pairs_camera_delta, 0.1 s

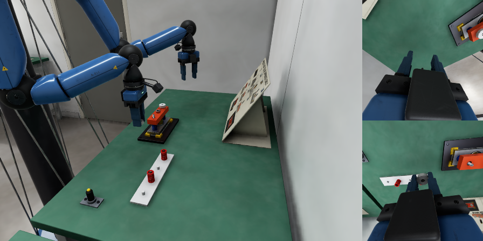R -151 1 795, 3 89 46, 19 -45 87, 28. L 40 -221 1117, 3 89 46, -90 23 -38, 50. Base. Camera 512, -3 -89 -46

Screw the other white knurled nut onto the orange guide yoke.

R: position x=+11 y=-20 z=+33 rotation rx=-0.1 ry=-7.2 rz=-4.0 grip=-28 | base forward=+0 left=+0 turn_left=+0.0
